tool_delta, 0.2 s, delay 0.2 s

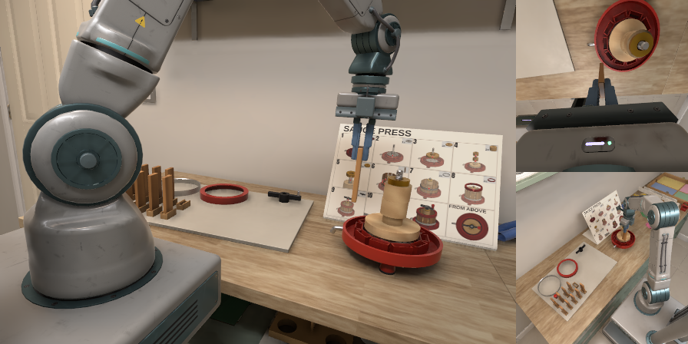R 214 110 617, -1 100 0, 93 1 -37, 9. Base. Camera 344, 1 24 97, 100 -4 0

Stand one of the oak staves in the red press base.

R497597508499501501491 B500500500
